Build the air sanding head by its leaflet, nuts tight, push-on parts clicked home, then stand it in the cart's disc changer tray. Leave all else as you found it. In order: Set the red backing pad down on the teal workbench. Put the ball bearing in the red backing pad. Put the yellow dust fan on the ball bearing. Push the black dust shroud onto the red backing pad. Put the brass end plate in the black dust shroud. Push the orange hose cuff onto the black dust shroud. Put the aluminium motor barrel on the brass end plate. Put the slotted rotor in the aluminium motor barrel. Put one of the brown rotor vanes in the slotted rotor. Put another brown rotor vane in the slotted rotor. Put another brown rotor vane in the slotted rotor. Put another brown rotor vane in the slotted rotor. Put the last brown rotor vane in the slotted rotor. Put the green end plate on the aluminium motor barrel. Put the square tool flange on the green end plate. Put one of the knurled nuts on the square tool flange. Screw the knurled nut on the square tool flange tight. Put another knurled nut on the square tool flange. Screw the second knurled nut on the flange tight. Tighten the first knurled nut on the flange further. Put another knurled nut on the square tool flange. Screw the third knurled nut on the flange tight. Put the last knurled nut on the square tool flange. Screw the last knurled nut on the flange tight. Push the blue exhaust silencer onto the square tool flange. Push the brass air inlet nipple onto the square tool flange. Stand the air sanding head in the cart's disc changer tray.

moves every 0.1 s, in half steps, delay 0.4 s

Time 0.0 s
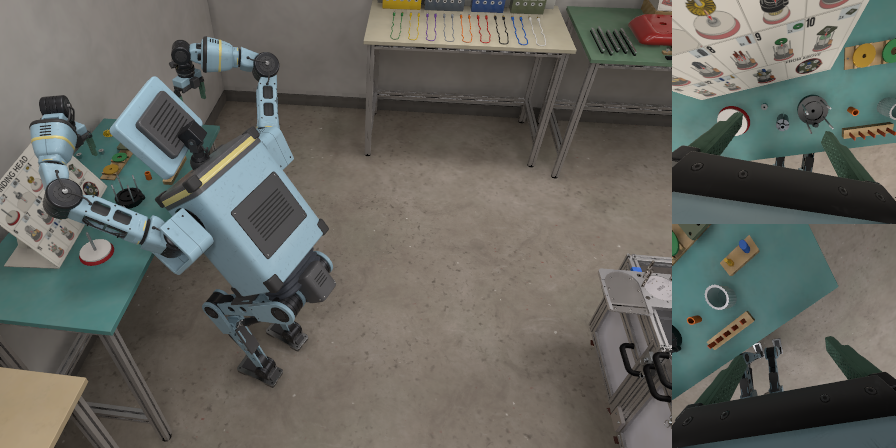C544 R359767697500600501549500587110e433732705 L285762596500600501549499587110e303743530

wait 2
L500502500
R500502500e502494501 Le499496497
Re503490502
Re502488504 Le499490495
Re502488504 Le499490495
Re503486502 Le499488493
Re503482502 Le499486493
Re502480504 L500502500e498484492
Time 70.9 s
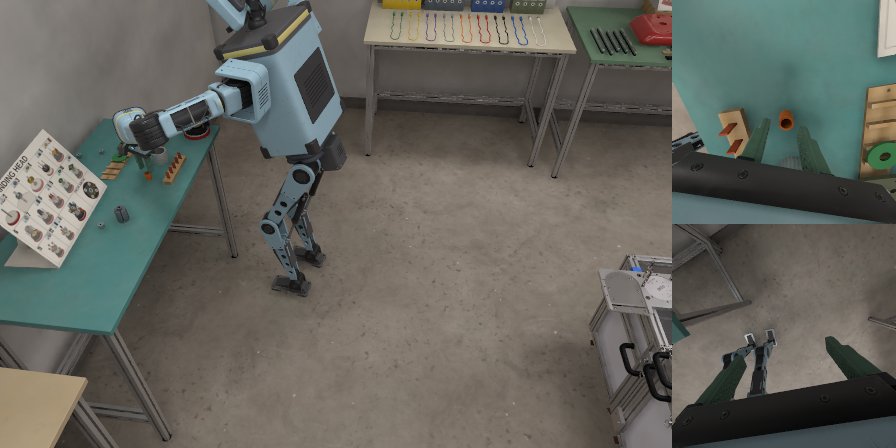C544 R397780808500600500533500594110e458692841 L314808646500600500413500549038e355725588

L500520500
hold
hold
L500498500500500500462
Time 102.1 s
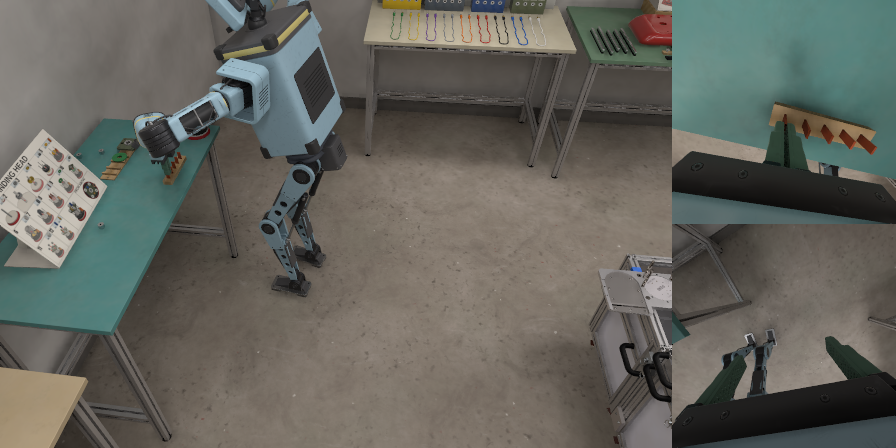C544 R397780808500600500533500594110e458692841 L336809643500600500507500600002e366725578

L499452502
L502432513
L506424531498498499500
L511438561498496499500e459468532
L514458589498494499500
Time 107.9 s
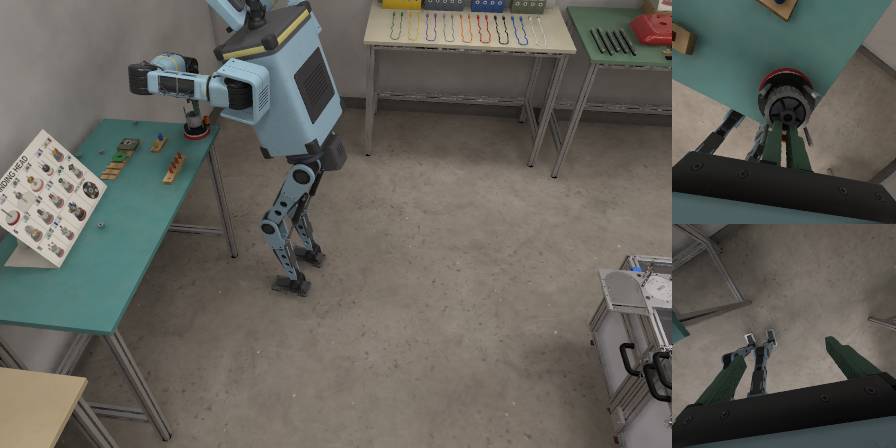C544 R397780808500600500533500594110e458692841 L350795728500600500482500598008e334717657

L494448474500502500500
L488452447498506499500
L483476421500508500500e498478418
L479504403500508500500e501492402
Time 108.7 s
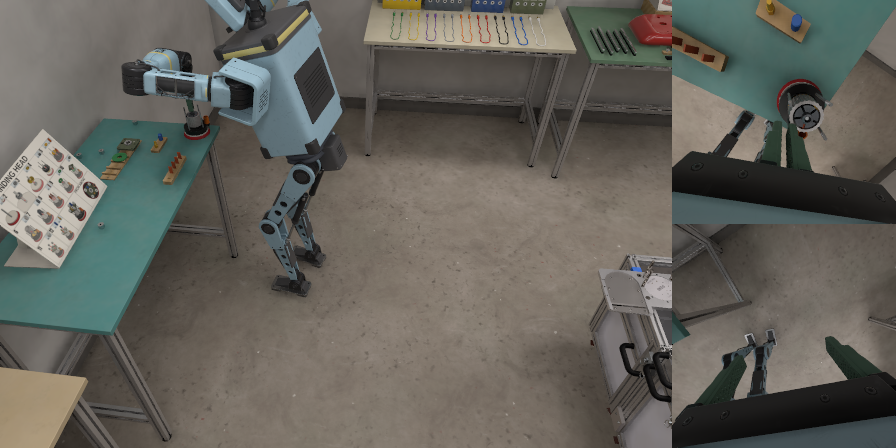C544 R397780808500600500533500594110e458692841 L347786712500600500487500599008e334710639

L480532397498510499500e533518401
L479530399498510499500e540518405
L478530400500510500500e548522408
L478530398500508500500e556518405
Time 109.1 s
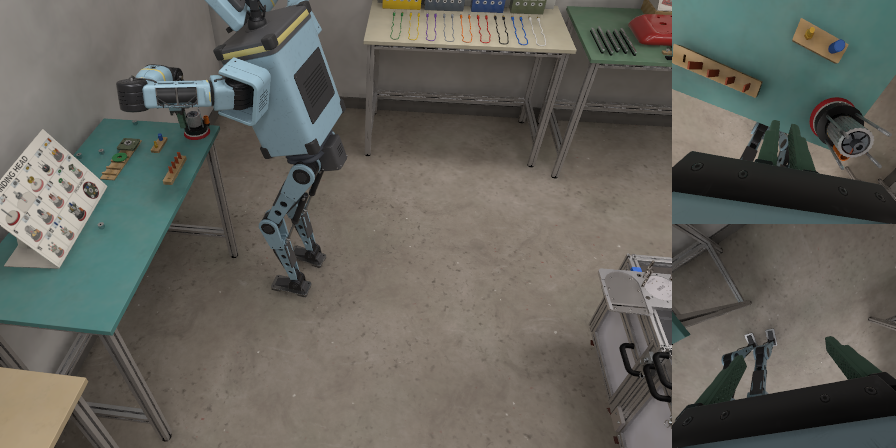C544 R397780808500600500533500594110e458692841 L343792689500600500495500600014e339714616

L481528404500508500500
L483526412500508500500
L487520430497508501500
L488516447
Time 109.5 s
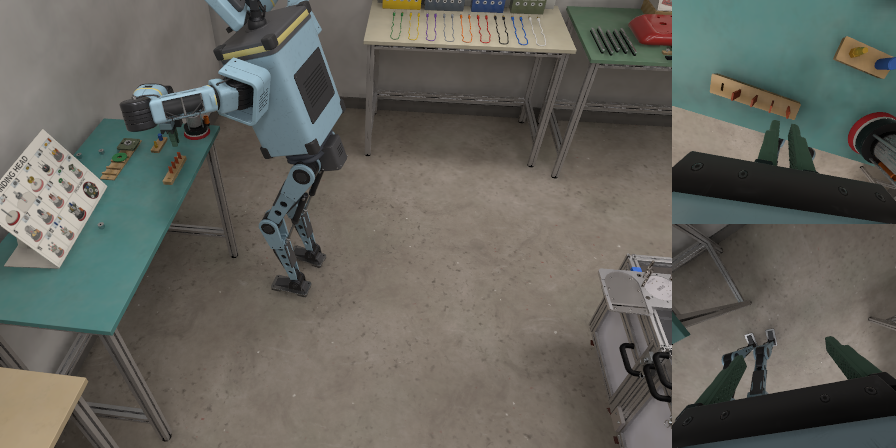C544 R397780808500600500533500594110e458692841 L339798667500600500502500600014e349718596

L493508473500502500500
hold
hold
hold
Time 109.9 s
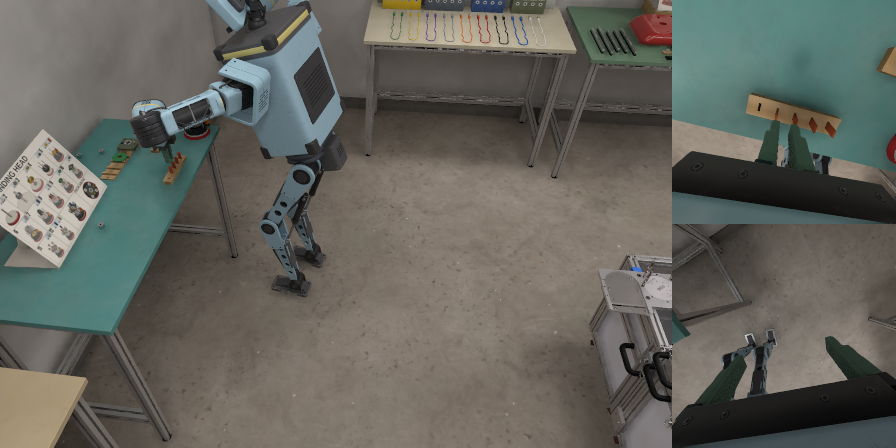C544 R397780807500600500533500594110e458692841 L336803652500600500507500600014e359721584

hold
L496514502
L495528504497502501500
L496530502
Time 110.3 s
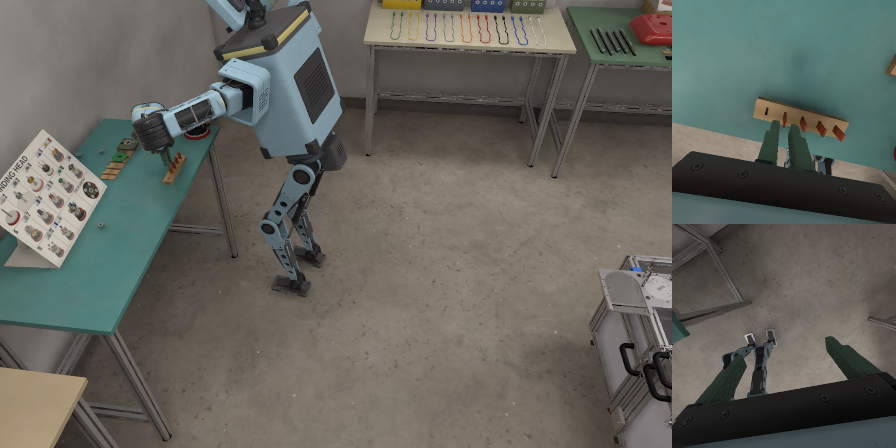C544 R397780808500600500533500594110e458692841 L336803650500600500508500600014e360721583

L499524502
L500516500
hold
hold
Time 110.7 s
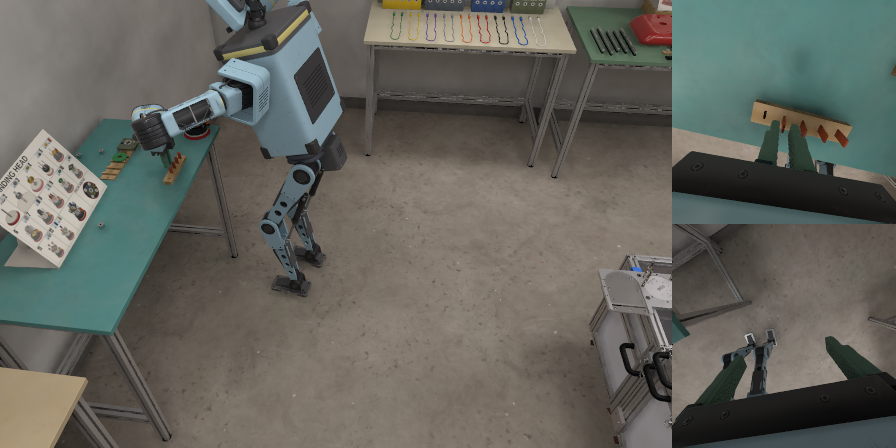C544 R397780808500600500533500594110e458692841 L335808651500600499509501600014e358723585

L500500500502500501486
hold
L500500500500500500500
hold
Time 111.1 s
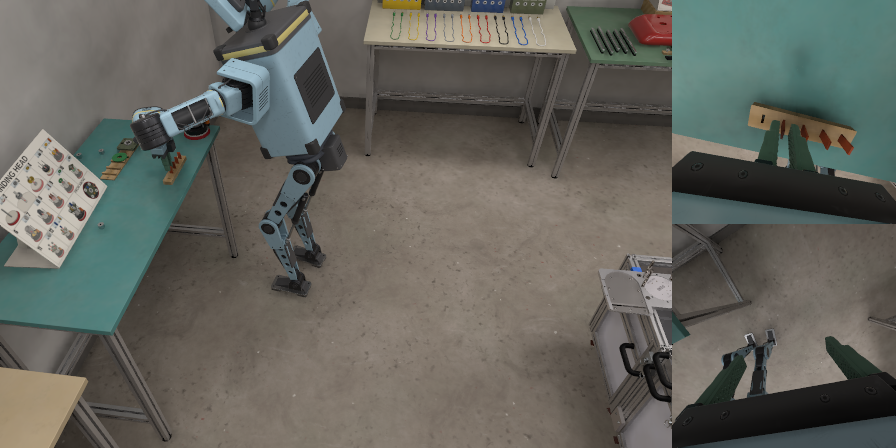C544 R397780808500600500533500594110e458692841 L335810651500600499508501600014e358723586

hold
hold
L500478500
L499456502
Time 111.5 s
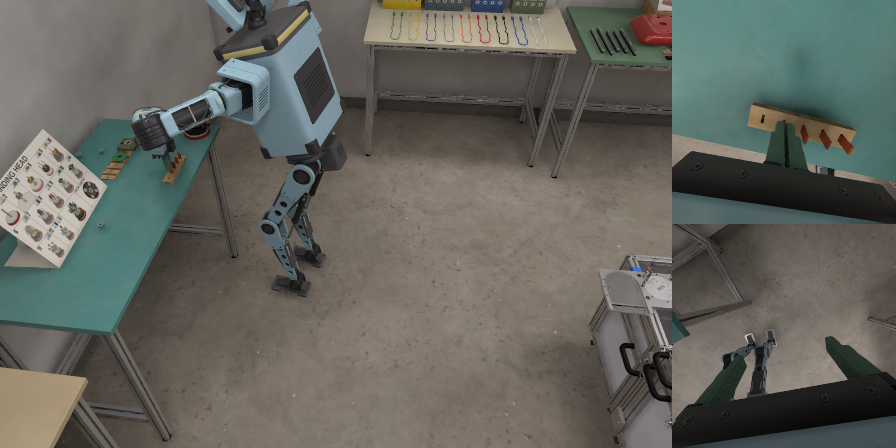C544 R397780808500600500533500594110e458692841 L335810651500600499508501600002e358723585

L500436509500502500500e507472492
L502428522
L505436551498506499500
L507454580498512499500
L507466594500514500500
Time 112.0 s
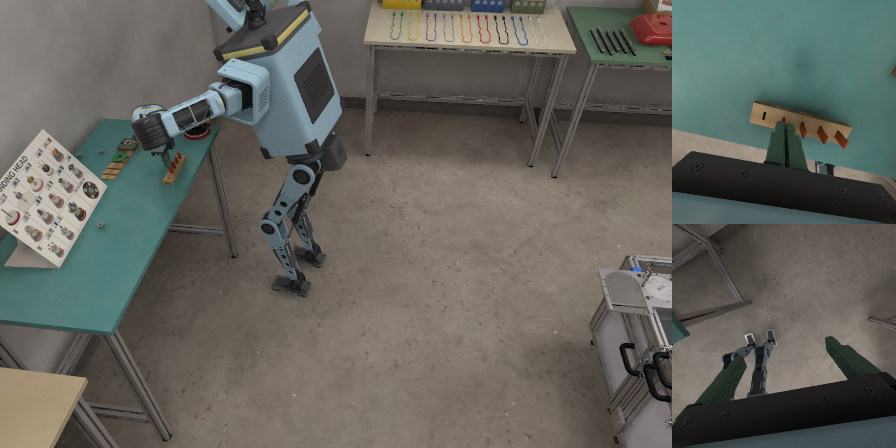C544 R397780808500600500533500594110e458692841 L335803651500600500508500600002e359720584

L506470598501514498500
L509472597501512498500e450472589
L509470597502512501500e457472593
L508470599502514501500e463476594
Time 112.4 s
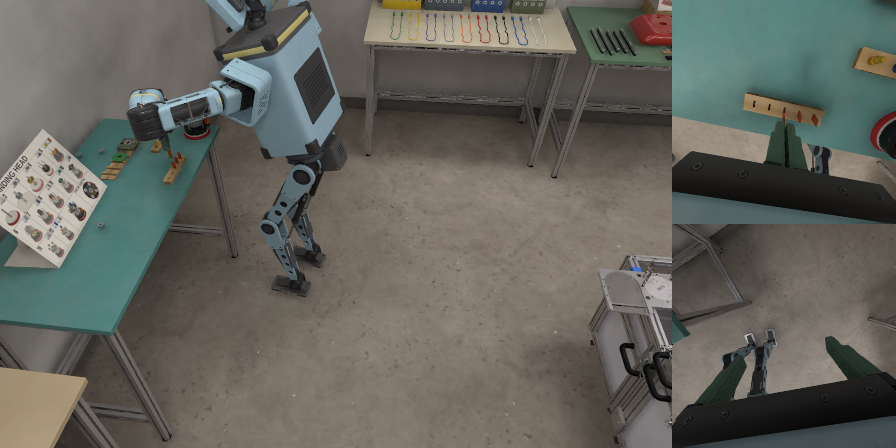C544 R397780807500600500533500594110e458692841 L336791664500600499515501599002e350715595

L509472597501514498500e468482592
L508470599500514500500e474482594
L507474596502514501500e482484596
L508480599502514501500
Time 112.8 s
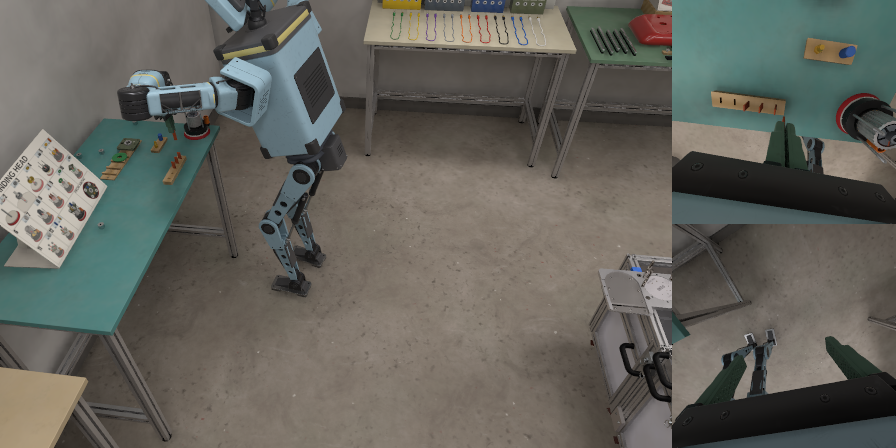C544 R397780808500600500533500594110e458692841 L337784685500600499524501597002e340709614

L508486599503512499500
L508492592500512500500
L506498582500512500500
L506506563502508501500
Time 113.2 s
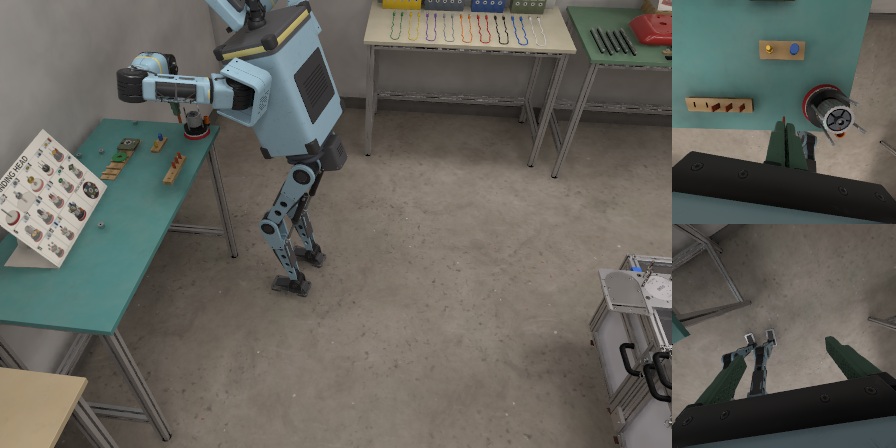C544 R397780808500600500533500594110e458692841 L338779706500600499534501594002e335706635

L504512541502506501500
L501508519
L500504504
hold
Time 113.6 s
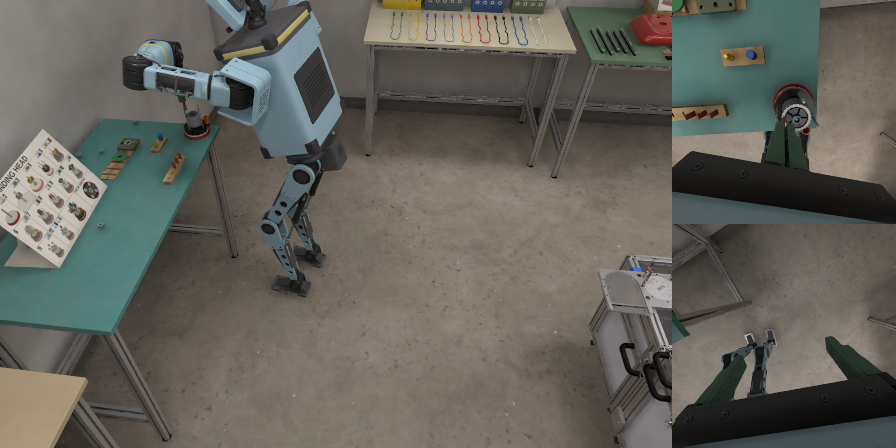C544 R397780808500600500533500594110e458692841 L340777725501600499543501590002e335707652

L500500500
hold
L500504500
L500510500e501498503
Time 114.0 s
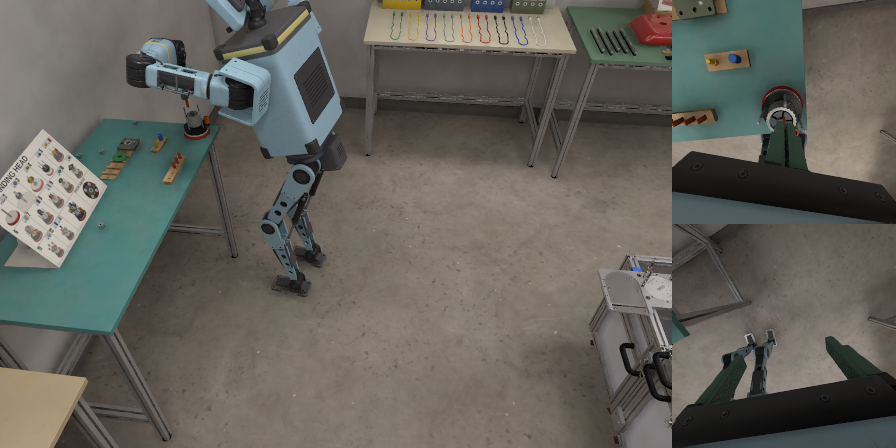C544 R397780808500600500533500594110e458692841 L340779729500600500544500590002e335708655

L501512498
L500510500
L500512500500498500500
L500512500
L500512500
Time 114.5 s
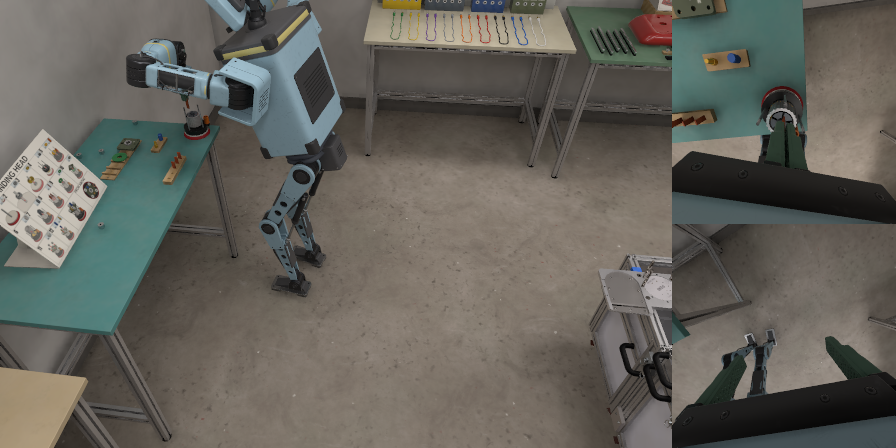C544 R397780808500600500533500594110e458692841 L340780729500600500544500590002e335708655

L501512498
L501510498
L501510498
L503510499
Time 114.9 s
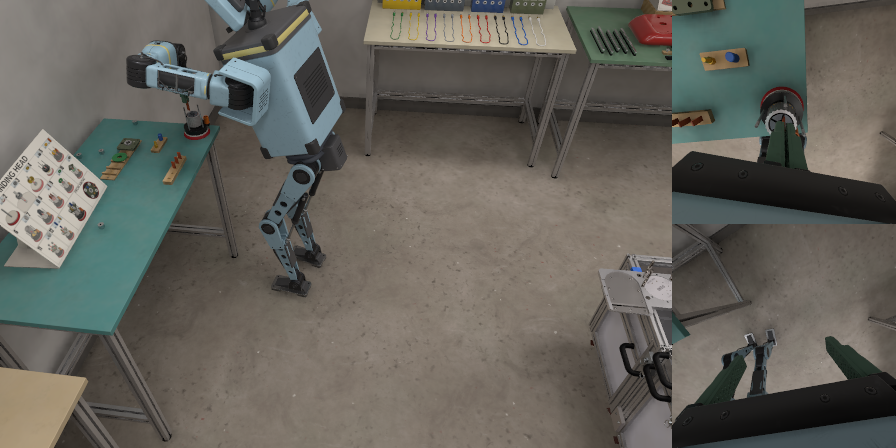C544 R397780808500600500533500594110e458692841 L340783729500600500543500590002e335709655

L503510499
L503510499
L503512499
L502512501
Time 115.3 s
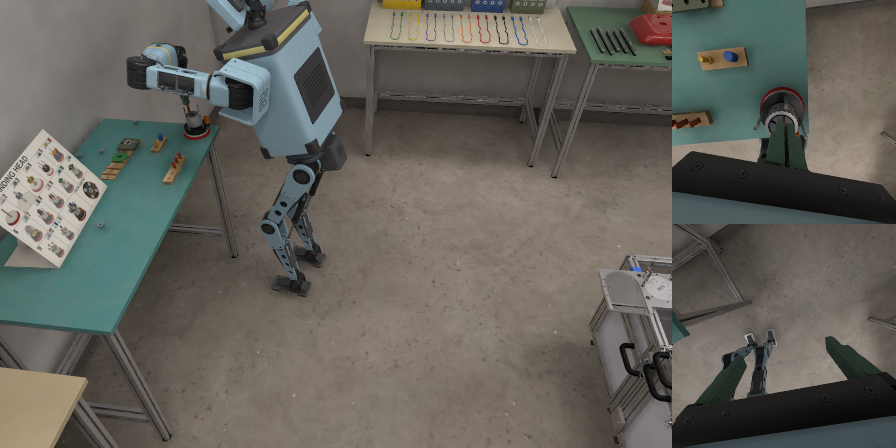C544 R397780808500600500533500594110e458692841 L340785729500600500543500590002e335711655

L500508500
L501496498
L501492498
hold
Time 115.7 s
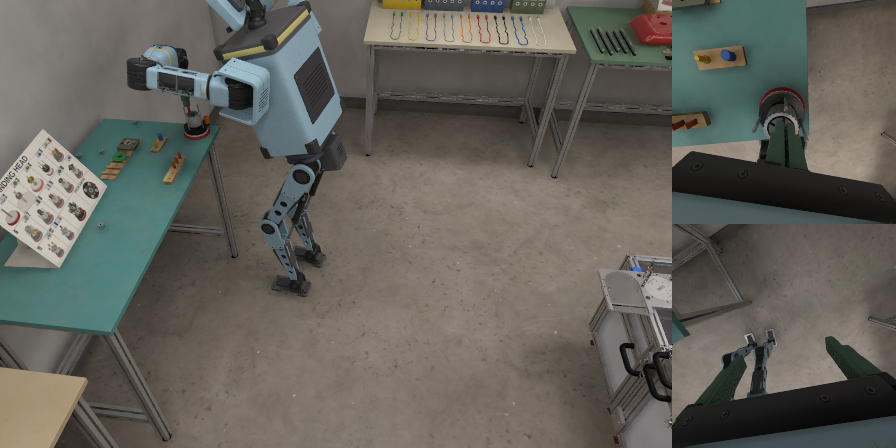C544 R397780808500600500533500594110e458692841 L340787729499600500543500590002e334712656

hold
hold
hold
L500502500
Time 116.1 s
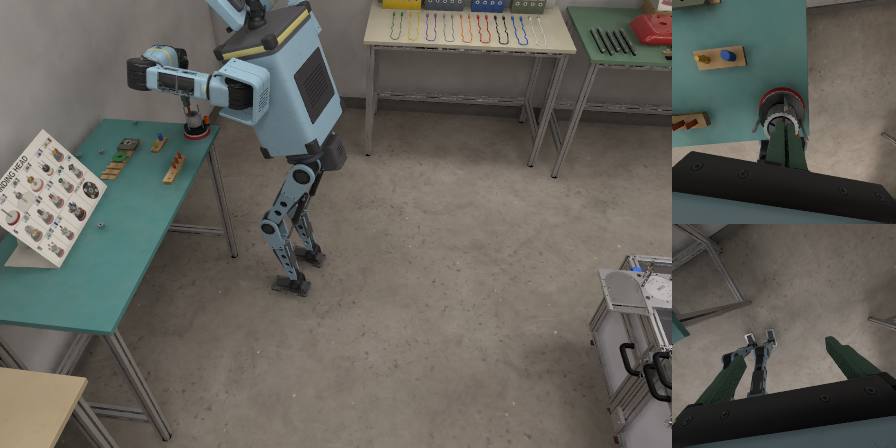C544 R397780808500600500533500594110e458692841 L340787729500600500543500590002e334712655

L500506500
L501508498
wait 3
L502518501
L502534501
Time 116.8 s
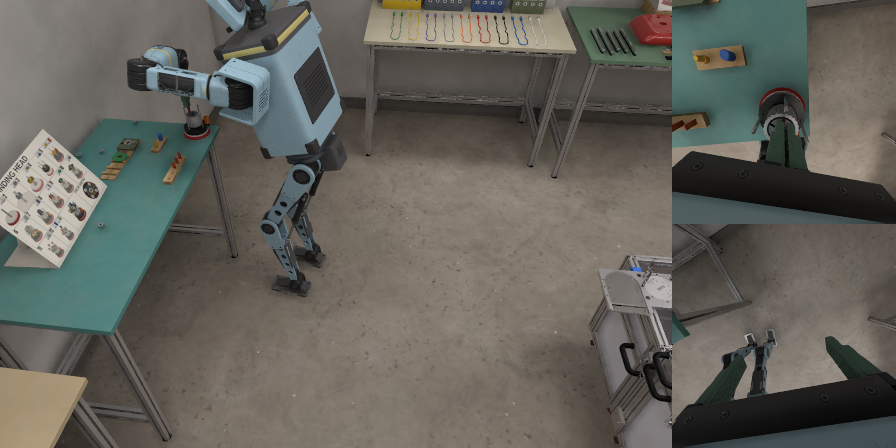C544 R397780808500600500533500594110e458692841 L340788729500600500543500590002e334712656

L503538499
L503532499
L503518499
hold
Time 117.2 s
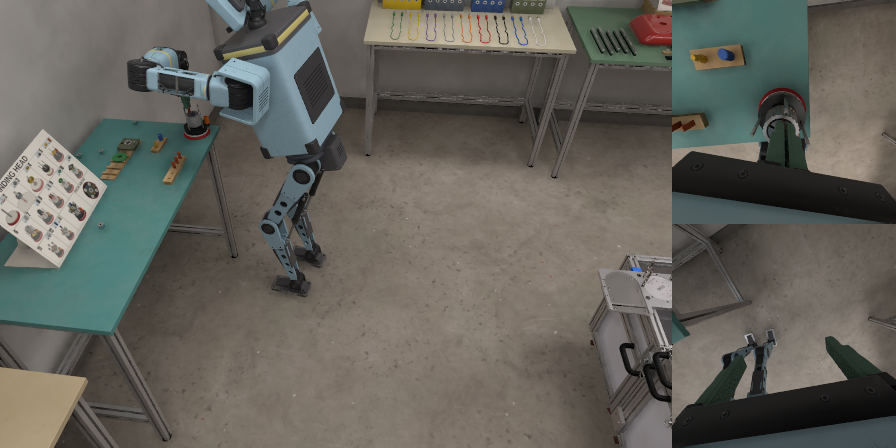C544 R397780808500600500533500594110e458692841 L340791729500600500543500590002e334714656

L501502498
hold
L500500500
hold
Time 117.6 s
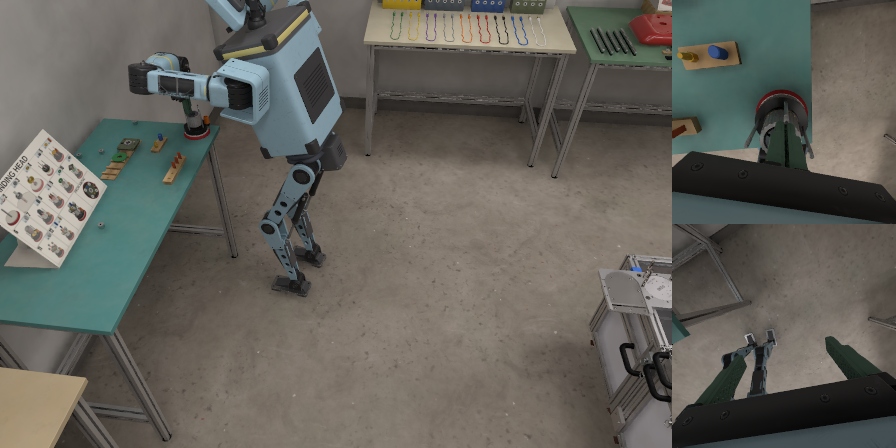C544 R397780808500600500533500594110e458692841 L340795729500600500543500590002e334717657

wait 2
L500500500500500500510
L500500500500500500507
hold
L500484500
L501466498
L500450484500498500500
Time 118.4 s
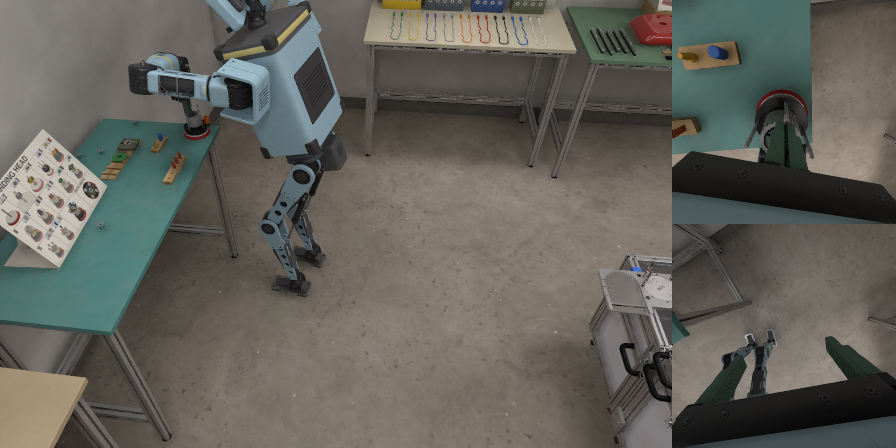C544 R397780808500600500533500594110e458692841 L340795729500600500543500590012e334717657

L497446464500494500500
L494464437500490500500
L494494414500488500500
L491516403501486498500e502500407
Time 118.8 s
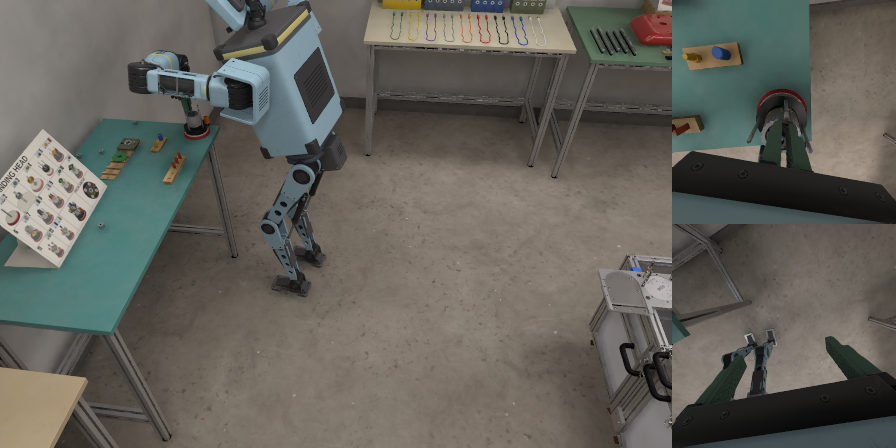C544 R397780808500600500533500594110e458692841 L341791728500600500543500590008e334713654

L491522403499484497506
L493526404498484499500
L494530405500486500500
L493532404500486500500
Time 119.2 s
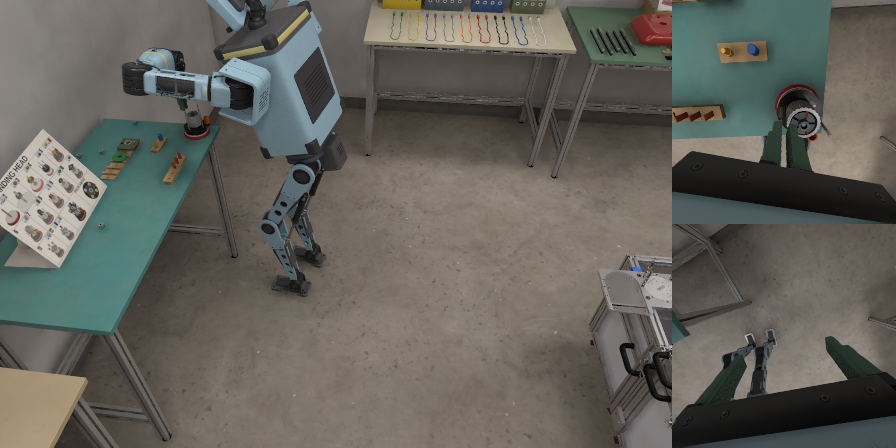C544 R397780808500600500533500594110e458692841 L340785713500600500536500593008e334710637

L493532404498486499500e529514413
L493532406498486499500e534512416
L492532406499486502500e540516417
L493532411500486500500
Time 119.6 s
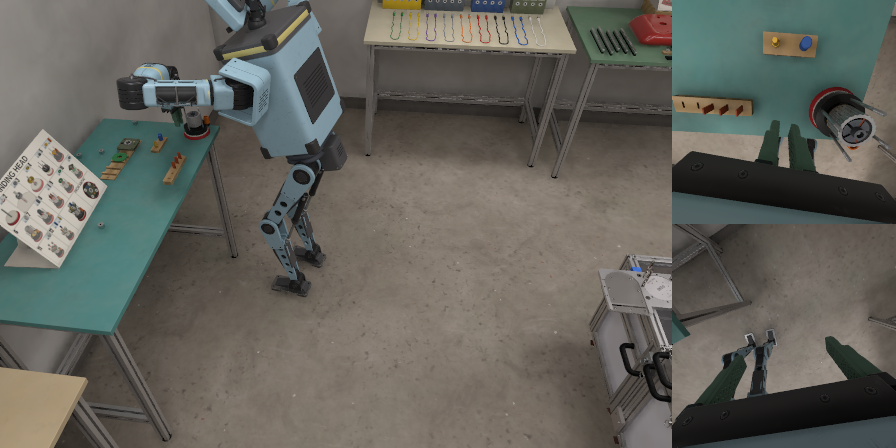C544 R397780808500600500533500594110e458692841 L338791693500600501525499597014e338714617

L495528419500488500500
L496524434498490499500
L496518450498492499500
L496510470
